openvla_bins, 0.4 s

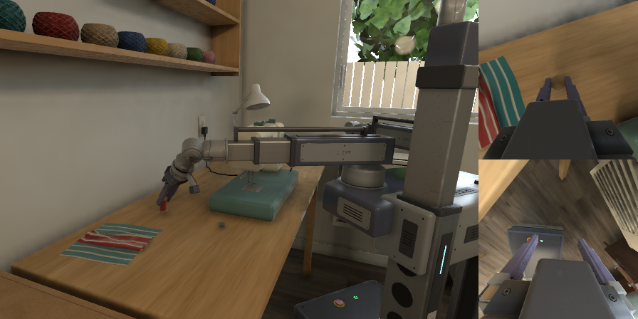R 550 77 1502, -2 97 24, 92 -8 39, 80. L -257 138 1008, -49 69 54, 58 -20 79, 26. Camera 436, 2 -97 -24

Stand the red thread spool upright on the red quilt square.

128 128 128 128 128 128 255 107 140 84 125 74 113 68
